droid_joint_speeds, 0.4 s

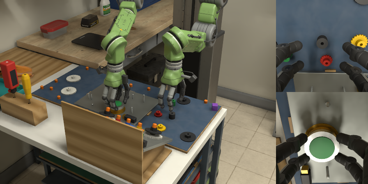R joints -27 53 -1 26 152 94 -8, 603 69 55, 0 0 -100, -99 -12 0, 43, tips 19 -29 146, 18 30 146, -18 29 146, -18 -29 147. L joints 9 17 -2 97 123 145 -60, 503 263 84, 0 -1 -100, 99 11 0, 62, tips 18 39 146, 18 -39 146, -18 -39 146, -18 39 146. Torso joints 848. Base. Camera 1470 883 793, -67 -54 -50, -63 78 -1

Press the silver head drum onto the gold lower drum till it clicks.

[0.00, 0.00, 0.00, 0.00, 0.00, 0.00, 0.00, 0.49, -0.002, -0.030, 0.001, 0.000, 0.027, 0.001, 0.000, 0.030, 0.001, 0.000, -0.033, 0.001, 0.00, 0.00, 0.00, 0.00, 0.00, 0.00, 0.00, 0.50, 0.000, 0.000, 0.000, 0.000, 0.000, 0.000, 0.000, 0.000, 0.000, 0.000, 0.000, 0.000, 0.000, 0.000, 0.000, 0.000]
